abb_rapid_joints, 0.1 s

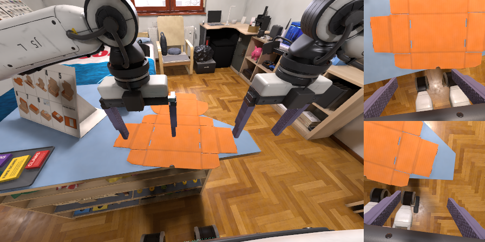R joints 92 58 -67 122 -75 110 -111, 354 -247 184, 0 0 -100, -4 -100 0, 109. L joints 101 25 -81 106 -76 100 -99, 387 62 178, 0 0 -100, -4 -100 0, 128. Torso joints 255. Base. Head -6 46. Camera 150 -8 465, 69 -7 -72, -10 -99 0
T_ROB_R: MoveAbsJ [92.2,58.5,-66.8,122.3,-74.9,110.5,-111.0], vmax, fine, tool0;
T_ROB_R: g_MoveTo 109.4;
T_ROB_L: MoveAbsJ [101.2,24.6,-80.8,106.1,-76.3,100.1,-98.8], vmax, fine, tool0;
T_ROB_L: g_MoveTo 128.0;
Set_torso [254.8];
Set_base [0.0,0.0,0.0];
Set_head [-6.0,46.1];

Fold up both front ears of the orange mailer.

T_ROB_R: MoveAbsJ [93.0,56.8,-71.8,123.3,-76.7,106.5,-106.7], vmax, fine, tool0;
T_ROB_R: g_MoveTo 80.2;
T_ROB_L: MoveAbsJ [98.8,32.3,-81.5,108.8,-78.7,100.0,-106.5], vmax, fine, tool0;
T_ROB_L: g_MoveTo 89.5;
